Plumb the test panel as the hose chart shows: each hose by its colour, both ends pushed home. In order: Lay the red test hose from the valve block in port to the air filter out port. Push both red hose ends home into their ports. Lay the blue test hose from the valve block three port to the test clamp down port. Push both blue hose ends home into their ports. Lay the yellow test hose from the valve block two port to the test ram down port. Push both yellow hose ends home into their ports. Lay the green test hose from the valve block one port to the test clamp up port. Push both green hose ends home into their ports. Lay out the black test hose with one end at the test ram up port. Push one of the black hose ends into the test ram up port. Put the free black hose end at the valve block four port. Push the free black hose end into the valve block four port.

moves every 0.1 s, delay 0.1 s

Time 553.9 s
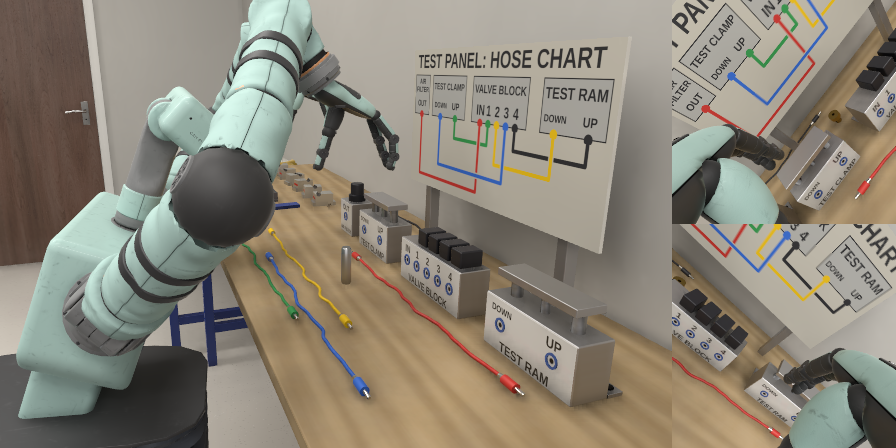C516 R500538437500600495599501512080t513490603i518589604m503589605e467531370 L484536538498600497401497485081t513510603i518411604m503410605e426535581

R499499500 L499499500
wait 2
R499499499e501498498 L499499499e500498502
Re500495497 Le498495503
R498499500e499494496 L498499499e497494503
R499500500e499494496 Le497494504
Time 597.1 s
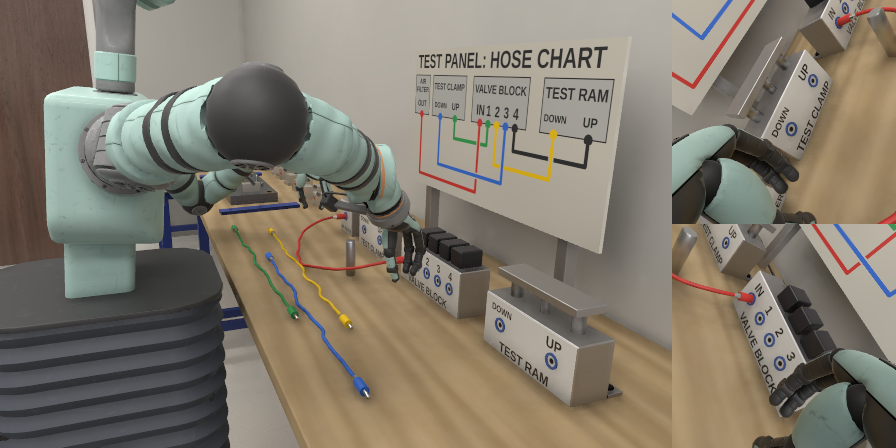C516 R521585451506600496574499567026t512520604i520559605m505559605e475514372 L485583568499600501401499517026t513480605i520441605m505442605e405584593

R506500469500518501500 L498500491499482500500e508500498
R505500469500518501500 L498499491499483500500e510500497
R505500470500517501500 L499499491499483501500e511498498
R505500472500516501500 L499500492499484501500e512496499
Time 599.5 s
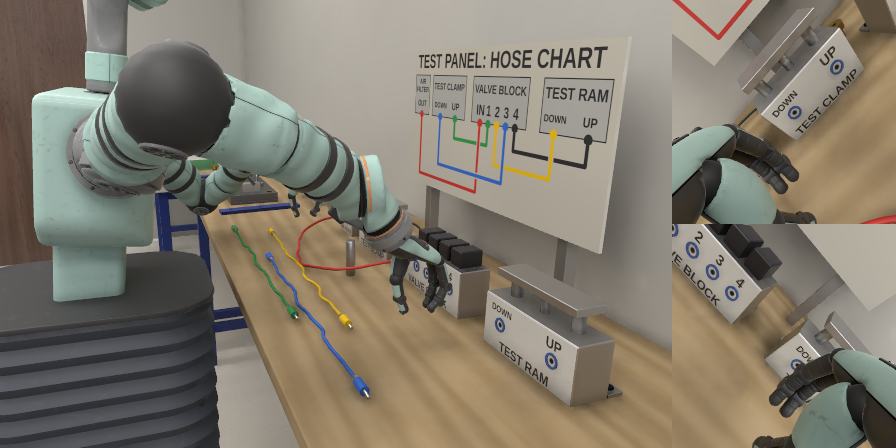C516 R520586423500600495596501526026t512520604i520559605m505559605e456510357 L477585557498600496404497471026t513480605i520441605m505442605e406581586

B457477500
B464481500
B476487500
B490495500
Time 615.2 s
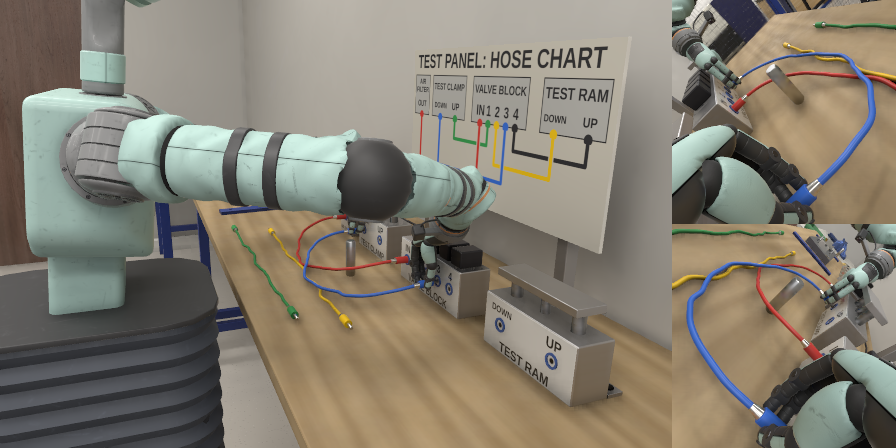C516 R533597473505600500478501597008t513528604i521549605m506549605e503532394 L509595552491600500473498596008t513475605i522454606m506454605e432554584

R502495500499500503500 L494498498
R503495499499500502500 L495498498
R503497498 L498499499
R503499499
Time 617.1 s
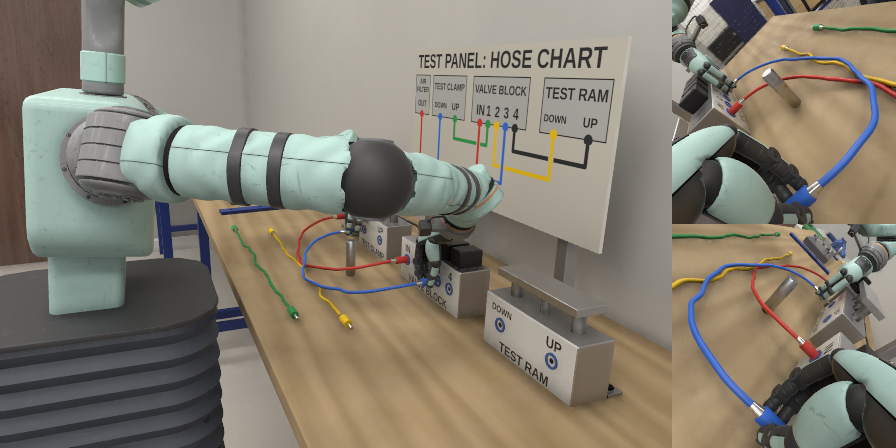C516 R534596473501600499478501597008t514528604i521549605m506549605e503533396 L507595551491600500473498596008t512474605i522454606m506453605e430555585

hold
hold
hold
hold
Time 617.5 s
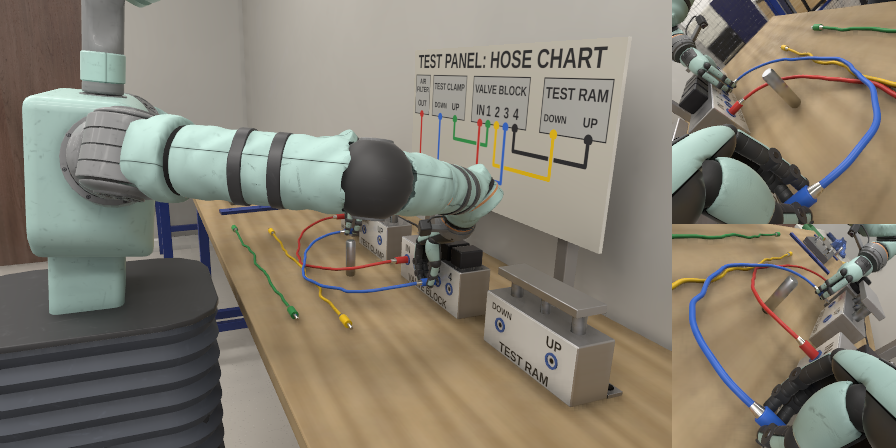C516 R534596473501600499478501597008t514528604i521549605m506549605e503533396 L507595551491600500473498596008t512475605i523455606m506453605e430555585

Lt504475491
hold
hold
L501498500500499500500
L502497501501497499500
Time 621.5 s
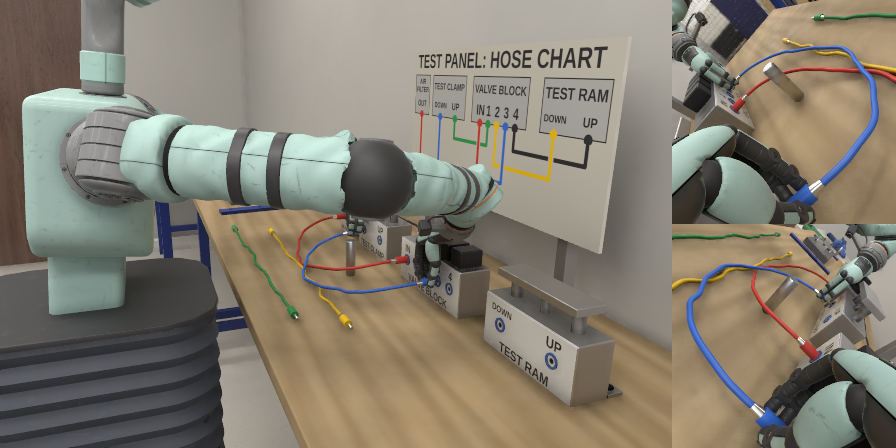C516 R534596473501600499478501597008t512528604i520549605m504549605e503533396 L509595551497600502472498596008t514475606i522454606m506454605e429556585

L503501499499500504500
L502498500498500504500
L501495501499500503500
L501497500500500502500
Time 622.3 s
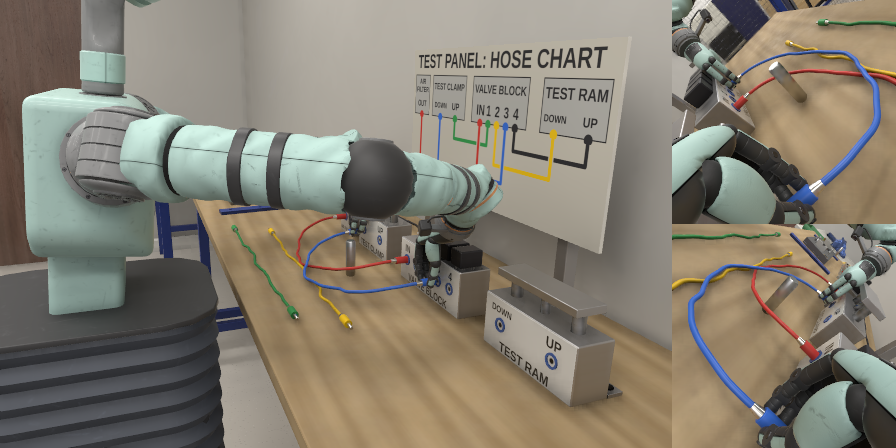C516 R534597473501600499478501597008t512528604i520549605m504549605e503533396 L510595552491600500472498596008t515475606i522454606m506454605e433554584

L501500499500500498500t501475491i495514494m499508496
L502500499501500497500
L502498501501500498500
L503496502
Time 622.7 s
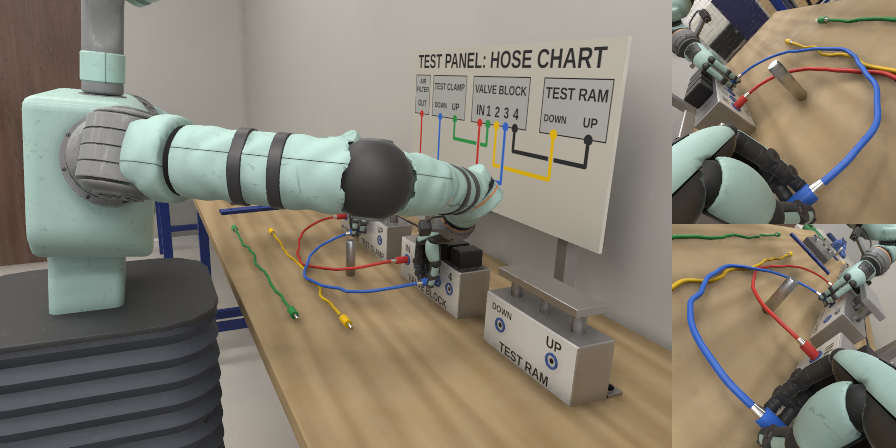C516 R534596473501600499478501597008t512528604i520549605m504549605e503533396 L510596552493600500472498596008t515475606i520454606m506454605e432555584

L503496503
L503497503
L503499501
L502500500
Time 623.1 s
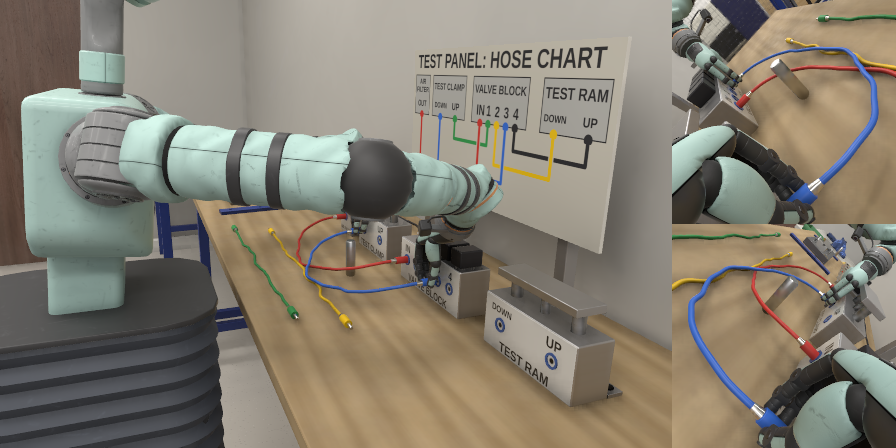C516 R534596473501600499478501597008t512528604i520549605m504549605e503533397 L511595552494600500472498596008t514474605i520453606m506453605e433555583

L502499500
L502498500
Lt500477491m498510495
hold
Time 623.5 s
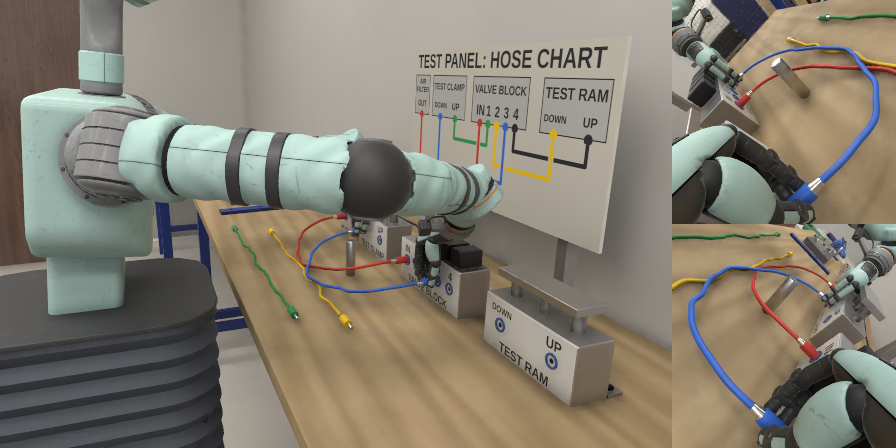C516 R534596473501600499478501597008t512528604i520549605m504549605e503533397 L512595552494600501472498596008t515474606i520453606m506453605e433555583

hold
R501499499500500499500t500510497i499494498m500495498 L501499501500500499500t499488497i499508498m500505498
R499499499501500498500t500499500i500499500m500499500 L499499500501500498500t501500500i500501500m501500500
R495500497502499496500i500501500m500501500 L493500499502499496500t500501500i500499500m501499500
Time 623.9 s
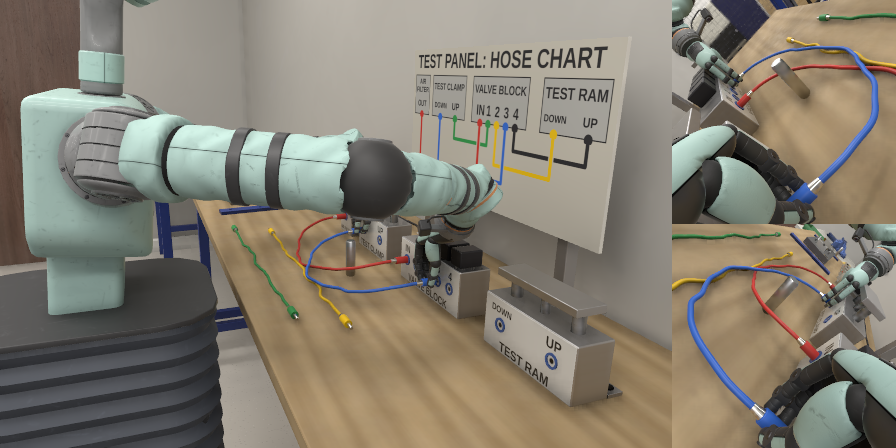C516 R534596473502600499478502597009t512528605i520549605m504549605e503533396 L512595552494600501472498596008t515474605i520453607m504453605e433555583

R490500496502498493500t500499500i500502500m500501500 L488500497502499493500t500501500i500497500m501498500
R487499495502498492500t501499500i500503500m500502500 L484500496502500492500t500502500i499497500m500498500
R486498495503498493500t501498500i500503500m500502500 L483499496502500493500t500503499i499498499m500498499
R491499497502498496500t501496500i500505500m500505500 L489499497501500496500t500506499i499491499m500492499
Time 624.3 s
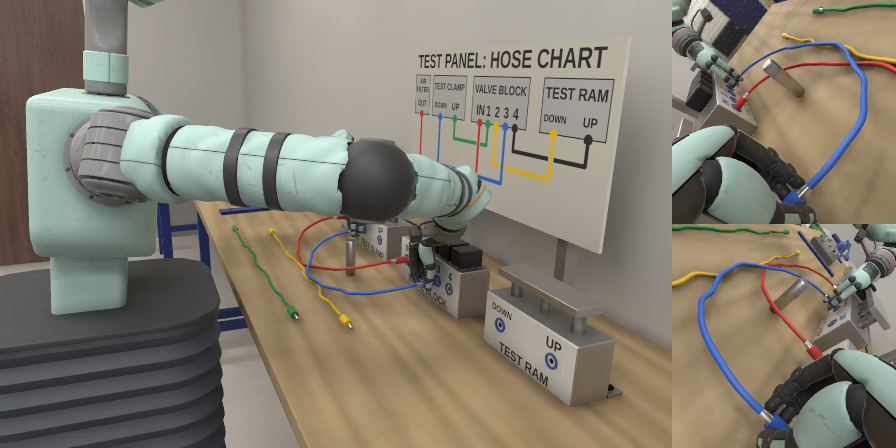C516 R532597472511599502476501597013t512526605i520551605m504551606e502532390 L508595552503600504471497596013t514476606i520450607m506450606e426557587

R497499499m501504500 Lt499502499i500493499m500492499
Rt500498500 L500499500500500500500t499500500m500495500
Lt499498500i501499500
Lt499498500i501500500
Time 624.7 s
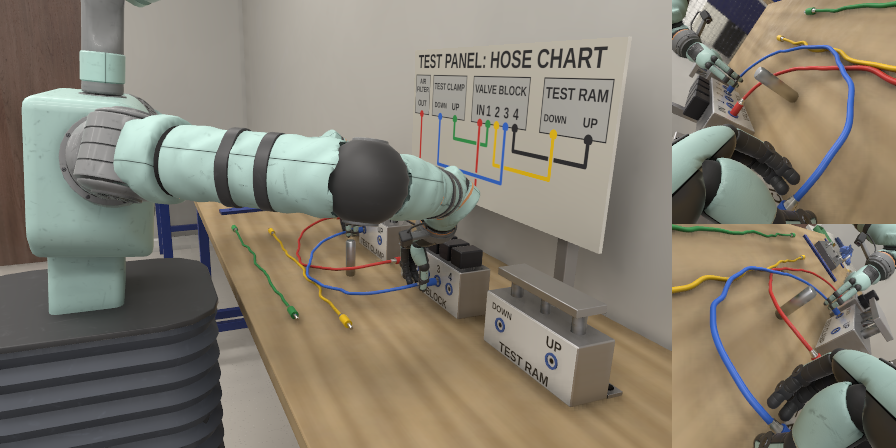C516 R530597472514599504474500597021t513522605i520556605m505556605e501532388 L506595551507600505471497596024t514480605i519443606m505443605e422558588

Lm500501500
hold
R498498499
L498499499
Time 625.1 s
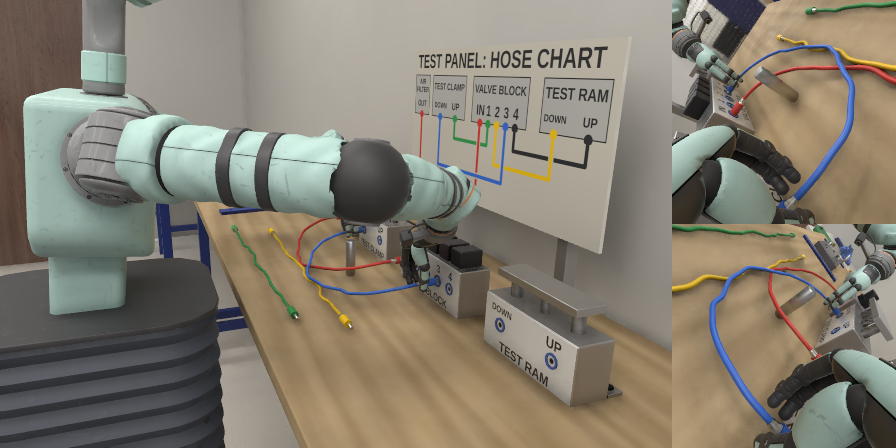C516 R530597472514599504474500597021t512522605i520556605m505556605e501532388 L506595551507600505471497596022t513478605i520443606m505443605e422558588

R499499499
hold
hold
R499498499t500504500i500497500m500497500 Lt500497500i500504500m500502501
Rt500507500i500495500m500495500 Lt500494500i500507500m500505501
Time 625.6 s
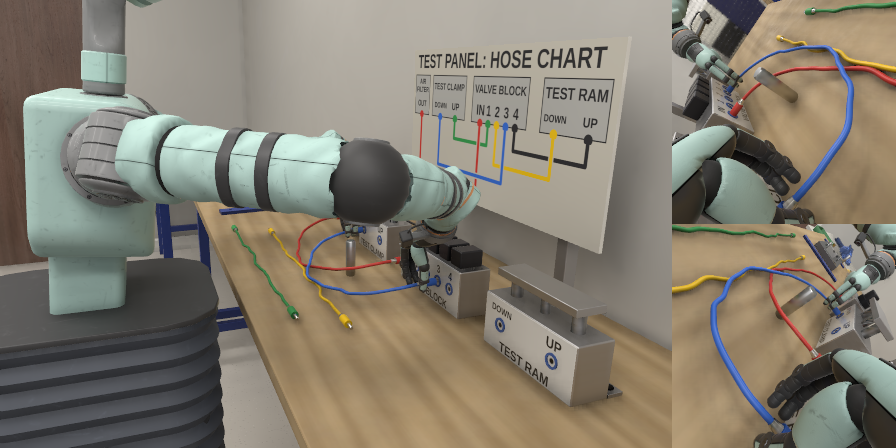C516 R530597472514599504474500597021t512522605i520556605m505556605e501532388 L506595551507600505471497596021t513478605i520443606m505444605e422558589

Ri500495500m500495500 Lm500505500
Rt500506500i500494500m500494500 Lt500494499i500507499m500506499
Rt500505500i500494500m500494500 Lt500495499i500507499m500506499
Rt500505500i500494500m500500499 Lt500495500i500506500m500506500
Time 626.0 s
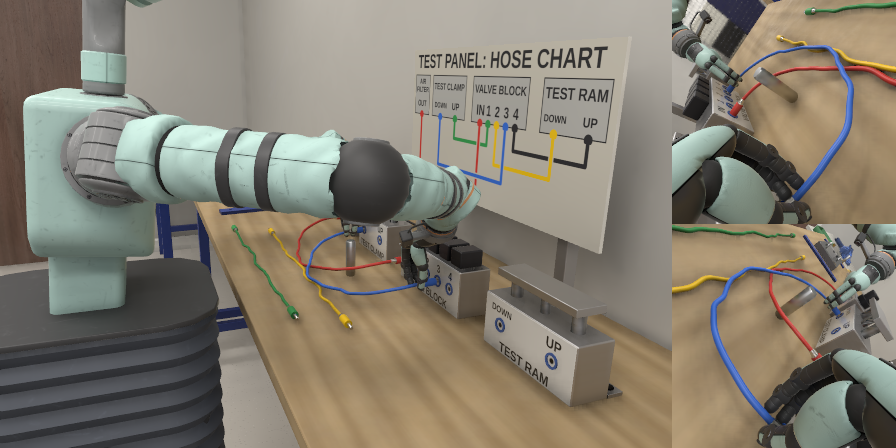C516 R530597472514599504474500597008t513529605i520549606m505551606e501532388 L506595551507600505471497596008t513471604i520452605m505450605e422558589

R499499499t500501500i500494500 Lt500498500i500505500m499500500
Ri500493499 Lt500501500i499506499m500499499
Ri499492498 Li499507498m500499499
Rt500510497i498495498m500497499 Lt500497499i499505498m500501499
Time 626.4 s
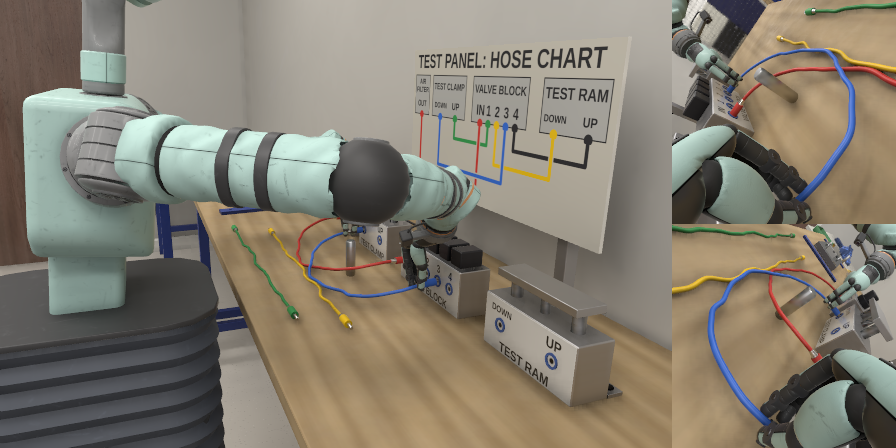C516 R530597472514599504474500597007t513528606i521545606m505551605e501532388 L506595551507600505471497596007t513472605i521456606m505450605e422558588

Rt501519494i497492497m500493498 Lt501487496i498505498m500505498
Rt503527489i496488495m499490496 Lt502478492i496509496m499509496
Rt503528487i496486493m499490495 Lt502477491i496511496m499510496
R501499500t503528487i496486494m499490495 L501498501t502477491i497511495
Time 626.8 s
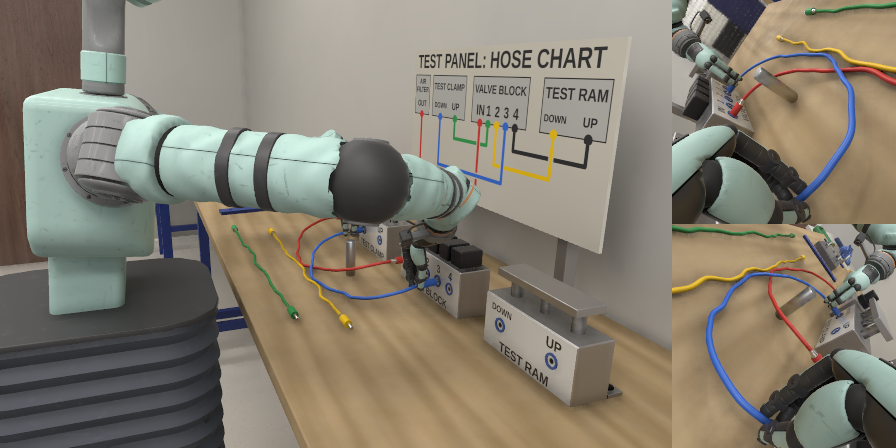C516 R530597471514599504474500597004t513530605i521545606m505549605e501532388 L505595551507600505471497596004t513471605i520456606m505453604e422558588

R503499501 L504498501t503475489i497512494m500509495
R506499502 L507499502t503473488i496513494m500510495
R509500503 L510499504
R512500504e503500509 L513499505
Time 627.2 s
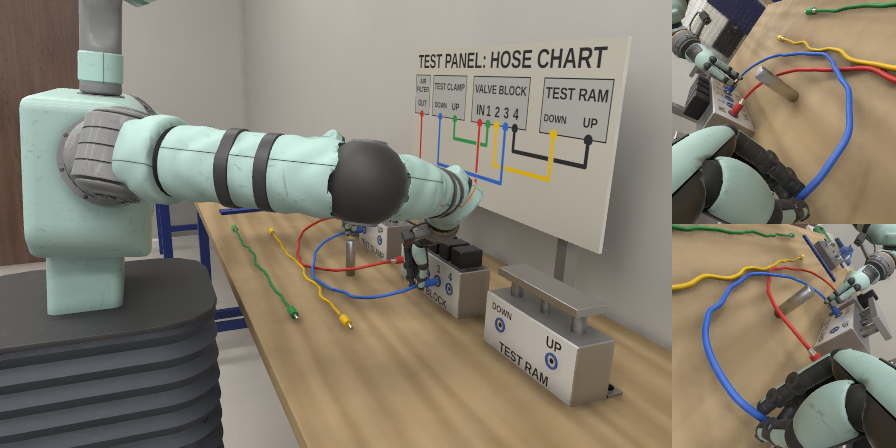C516 R531597472514599504474500596003t516530605i525544606m505549604e501532389 L506595551507600505471497596003t512470604i516455606m507453604e423558588

R514500505 L516500505t503475489
R516500505 L516500505
R518500505 L517499507
R517501505 L518500508
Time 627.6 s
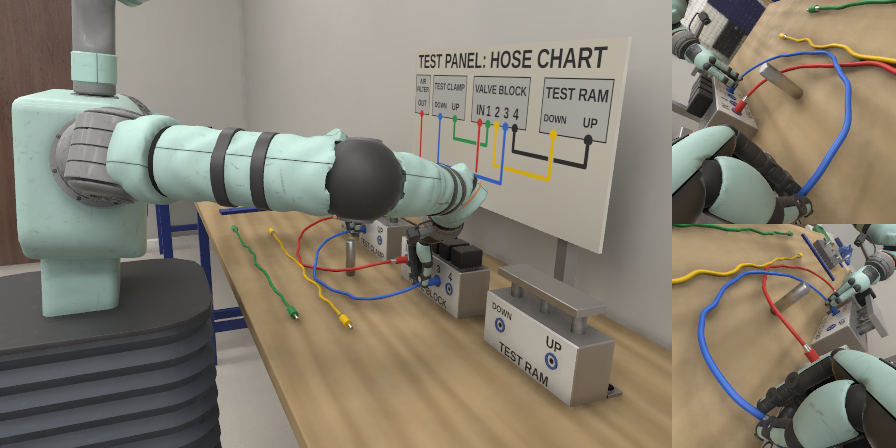C516 R533596473514599504473500596003t516531605i525546606m505549604e502533393 L509594552507600505472497596003t519470605i515455606m507453604e427558586

R516501505 L515501507
R515502505
R513503504
R507503502 L509501505
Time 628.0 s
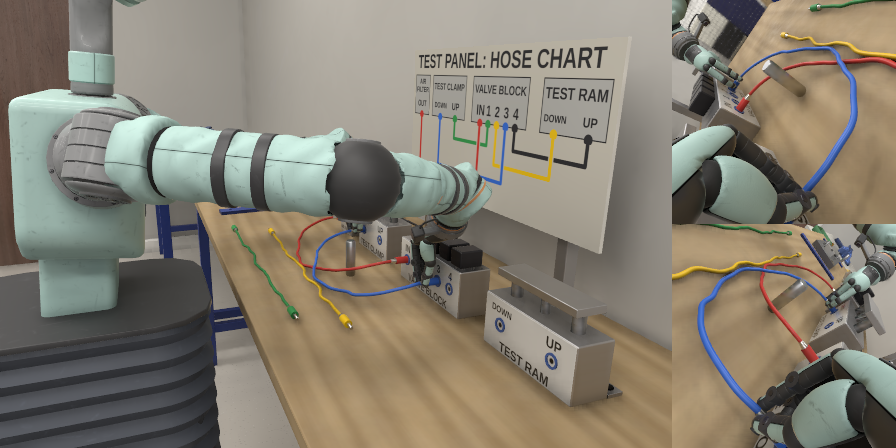C516 R534596473514599504473500596003t521532605i526547607m505549604e503534395 L510594552507600505472497596003t522470605i515455606m507453604e429558585

R502503501 L503501503
R499503499 L500501502
R496502498 L498501501
L498501501
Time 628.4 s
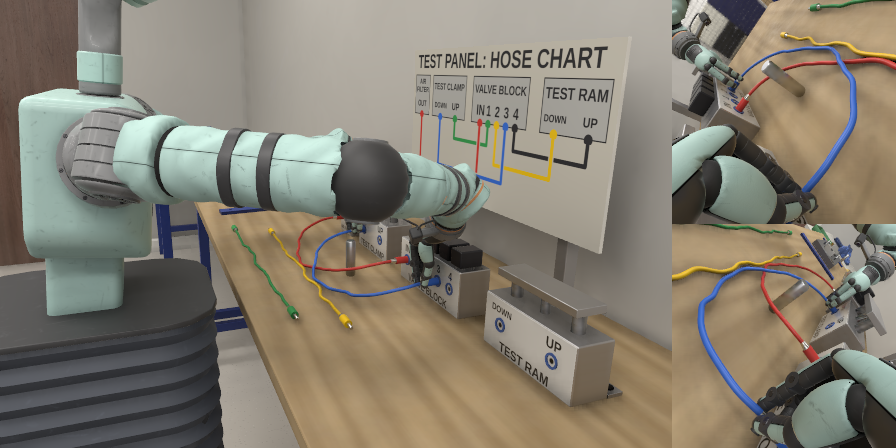C516 R533596473515599504474500596003t520532605i525546607m505549604e502532392 L509594552507600505472498596003t521470605i515455606m506453604e427557586

R498501499
hold
hold
R497501499t498526488 L498500501t498475489
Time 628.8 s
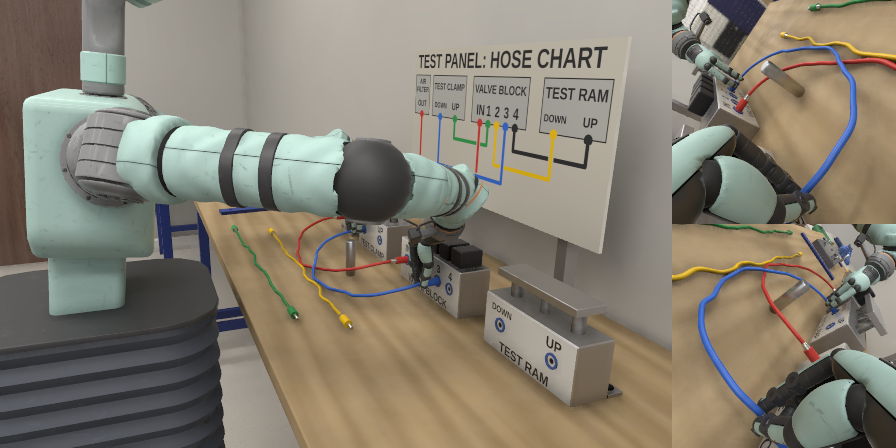C516 R533596473515599504474500596003t520532605i525546607m505549604e502532391 L509595552507600505471498596003t520470605i515455606m506453604e425558587

R496501498t496518492i493491496m500495498 L497500501t496483493i503511496m499505498
R496500498t494502498i495502499m501504501 L497499500t494498498i505498499m499496500
Rt494490499i497511499m501509501 L496499500t493509500i503489500m500490501
R497498499t495487500i500514500m501509501 L497498500t493510500i502486499m500489501
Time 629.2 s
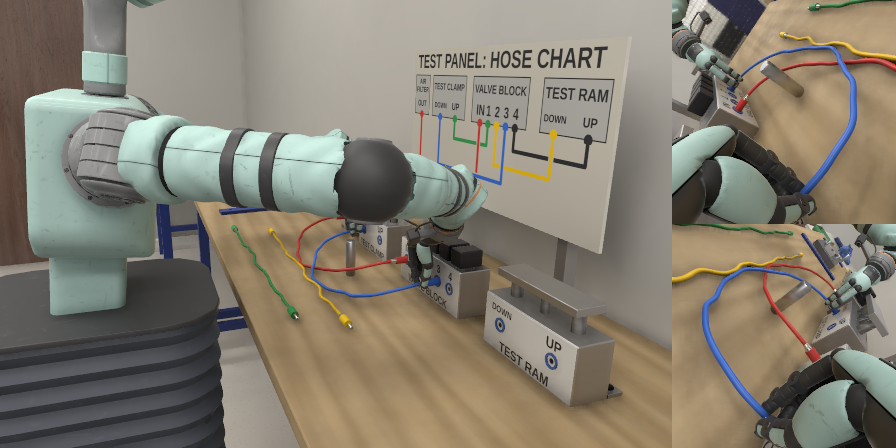C516 R532597472514599504474500596006t516531604i521548606m505552605e502532390 L509595552507600505471497596006t518471604i519453606m506450604e425558587

R497495499t497487500i499511499m500507501 L498494499t495511500i501487499m499491501
R496485498t499494500i499504499m500503500 L496485498500499500500t498505500i501494500m499496500
R492475497500502500500t500499500 L492475497500498500500t500501500i500499500m500499500
R483474495500507500500i500499500e494478486 L483473495500493500500m500501500
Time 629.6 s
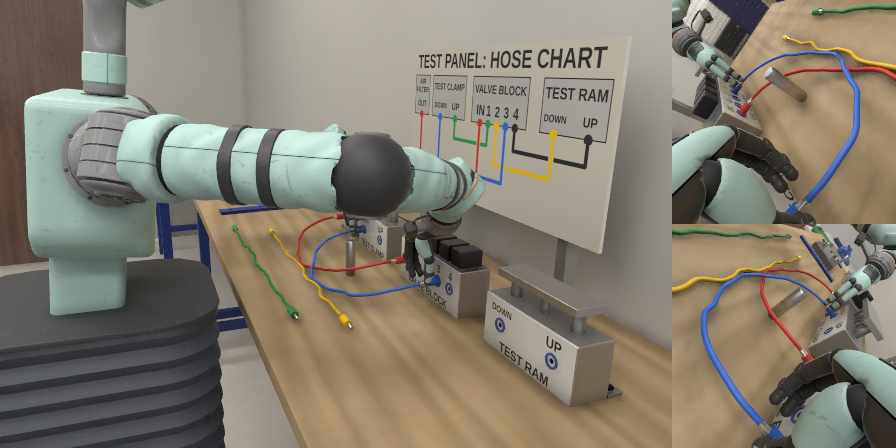C516 R531592472514599504474500597027t513519604i520559605m505559605e501530389 L507590552507600505470497595028t512481604i520440605m505441605e424556589

R475478492500512501500e491477481 L474477492499488501500i500501500
R476483491500516501500e490477482 L473483496498485501500
R481489492501517502500 L477489503498483501500
R488495494501517502500 L483495510498482501500
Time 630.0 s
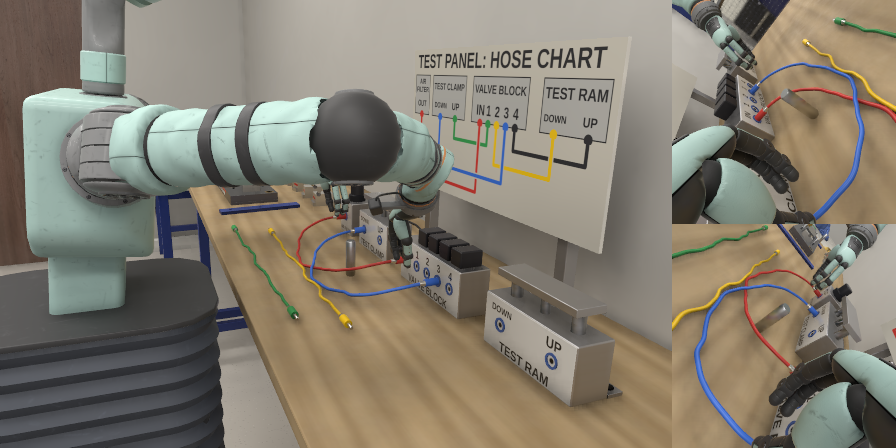C516 R522584469515599501495500600026t513520604i520559605m505559605e497520381 L497582551506600505452498588026t512480605i520441605m505441605e414550594

R493499495500518502500 L487499515498482501500
R496500495501518502500 L488500517499483501500
R496500495501518501500 L488500517499483501500e478495505
R495499495500517501500 L488500517499482501500e479496504
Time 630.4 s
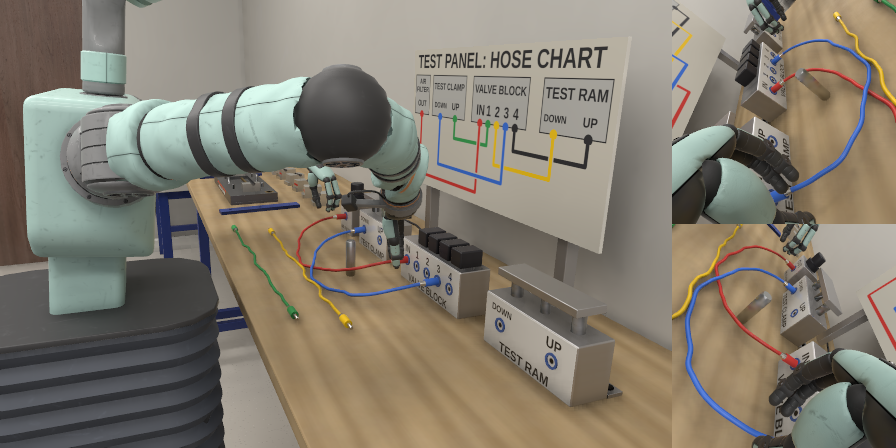C516 R519584467512599499522499597026t513520604i520559605m505559605e494514377 L492582559503600504430499571026t512480605i520441605m505442605e403546598

R495499495500517501500 L489500518499482500500e481492503
R496500495501518501500m500499500 L489500518499483500500
R496500495501518501500 L489500518499483501500
R496500495501518502500 L489500517499482501500
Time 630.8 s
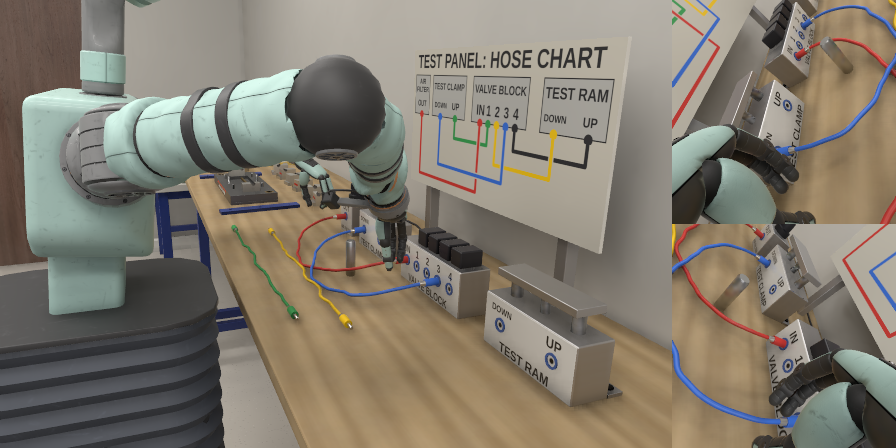C516 R517584465510599497548498588026t513520604i520558605m505559605e493512375 L487582568501600503413500549026t512480605i520441605m505442605e393542600

R496500495501518502500 L488500517499482500500
R495500495500518501500 L488500517499483500500
R495500495500518501500 L488500517499483501500
R496500495501518501500 L488500518499482501500
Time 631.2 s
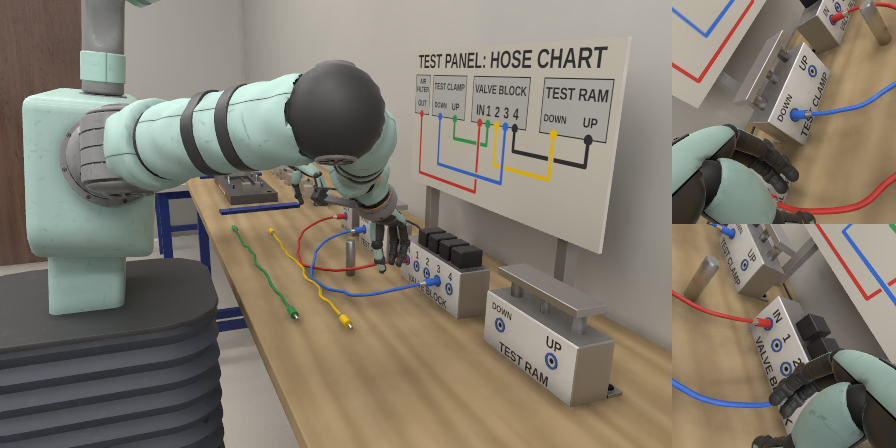C516 R516585463506600495570499571026t513520604i520558605m505558605e493513375 L481583577500600501403500524026t512480605i520441605m505442605e384536601

R496500495501518501500 L488500518499482501500
R496500495501518501500e504498507 L488500518499483501500
R496499495500518501500 L489500518499483501500
R496499495500517501500 L489500518499482501500
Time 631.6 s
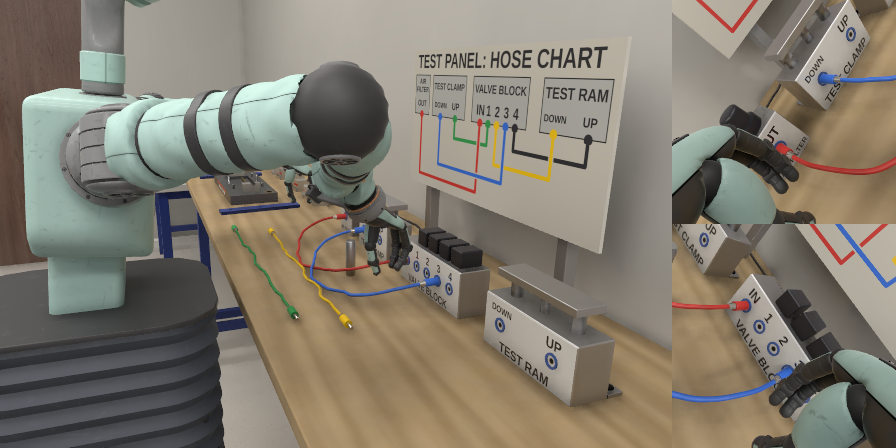C516 R514585461503600495587499549026t513520604i520558605m505558605e494513376 L476584586499600499400499496026t512480605i520441605m505442605e379529600

R497500495500516501500 L489500516500483500500
R497500496500513501500 L491499513500487500500
R497500497500509500500 L493499509500491500500
R498499498500505500500 L496499504500495500500
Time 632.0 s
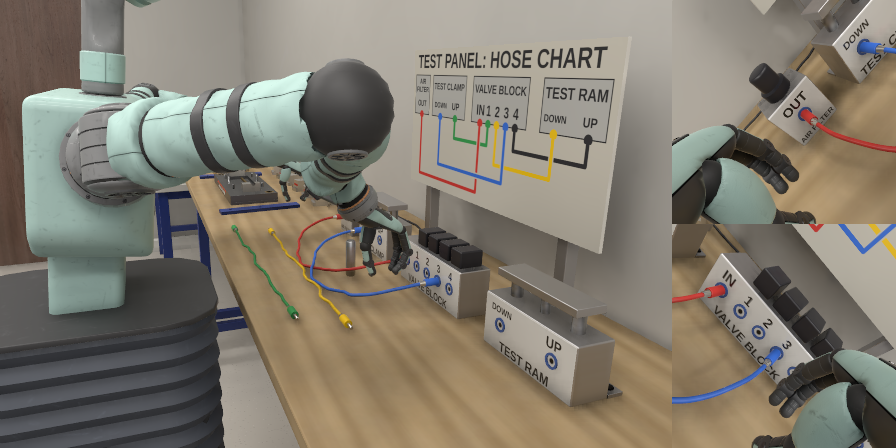C516 R513586460501600495596501529026t513520604i520558605m505558605e496513380 L471584594499600497404498474026t512480605i520441605m505442605e375523599

hold
hold
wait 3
R500500499
hold
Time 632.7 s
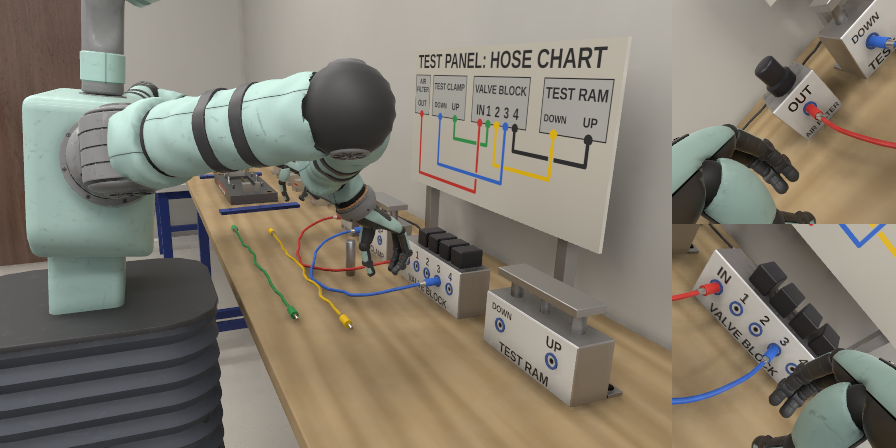C516 R513586460501600495597501526026t513520604i520558605m505558605e496513381 L471584595499600497404498471026t512480605i520441605m505442605e375523599

hold
hold
B496500500
B484499500
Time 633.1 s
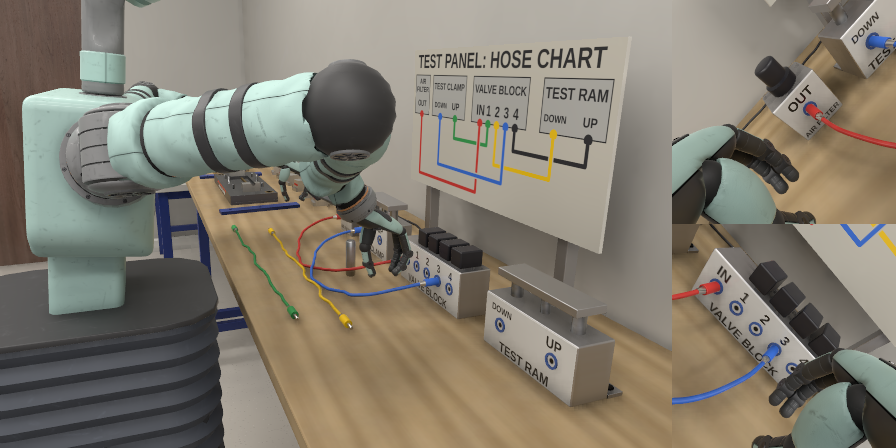C516 R513586460500600495597501526026t513520604i520558605m505558605e496513381 L471584595499600497404498471026t512480605i520441605m505442605e375523599

L497498498500500500500 B470498501
B464498501
B468499501
B480500501
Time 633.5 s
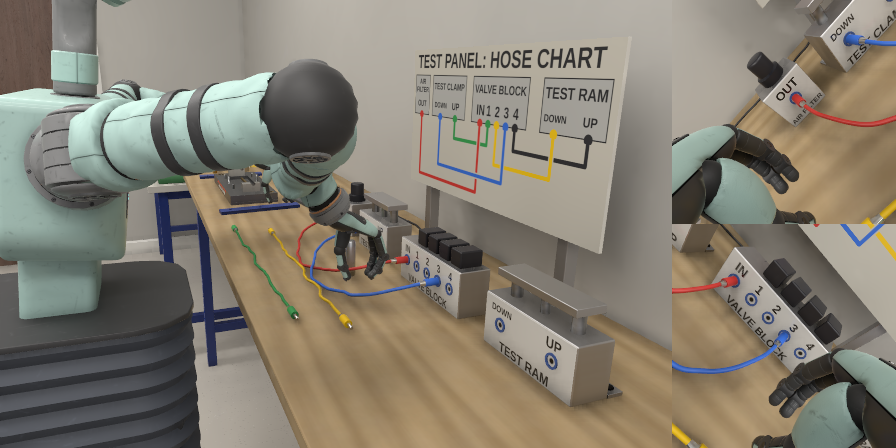C516 R500585455501600495596500526026t513520604i520558605m505558605e486513376 L458584590499600497404498471026t512480605i520441605m505442605e364521594

hold
hold
hold
hold
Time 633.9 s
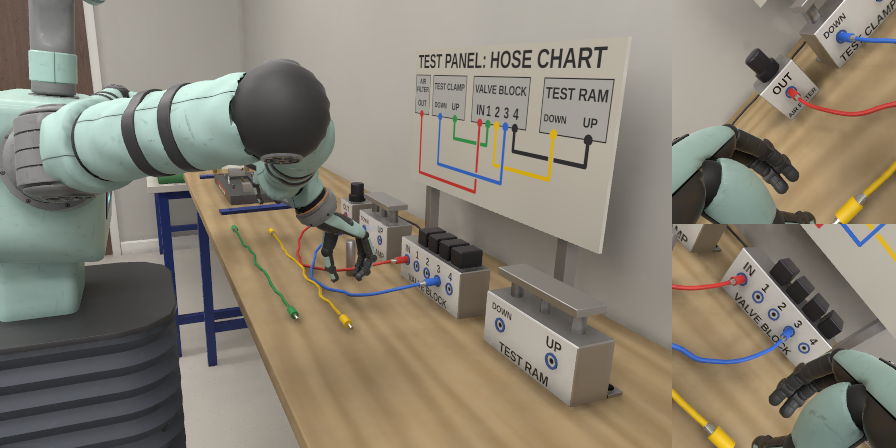C516 R499587455500600495596501526026t513520604i520558605m505558605e481513375 L456585590498600497404497471026t512480605i520441605m505442605e360524593

hold
hold
R498498499
hold
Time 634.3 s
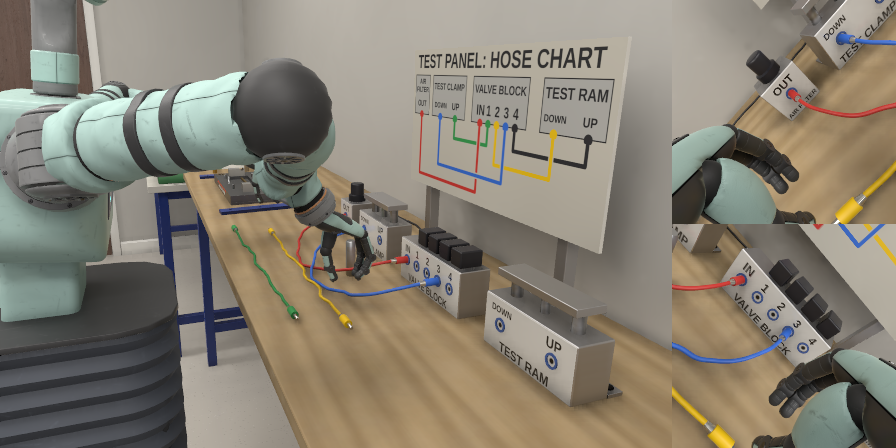C516 R497586454501600495596500527026t513520604i520558605m505558605e481513375 L454584589499600497404498471026t512480605i520441605m505442605e359522593

hold
R500501500 L500501499
R498509500 L499508496
R498520501 L500518495
